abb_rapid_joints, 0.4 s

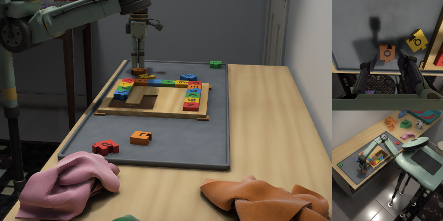R joints 12 110 -89 115 -71 83 98, 525 319 58, -1 -1 -100, 5 -100 1, 54. Torso joints 556. Base. Camera 826 -1457 517, -11 93 -34, 99 12 1
MoveAbsJ [12.3,109.7,-88.7,114.6,-71.1,83.4,98.5], vmax, fine, tool0;
g_MoveTo 53.5;
Set_torso [555.6];
Set_base [0.0,0.0,0.0];

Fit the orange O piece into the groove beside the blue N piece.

MoveAbsJ [12.6,109.5,-88.9,115.1,-71.8,82.5,99.4], vmax, fine, tool0;
Set_base [-0.1,0.0,0.0];
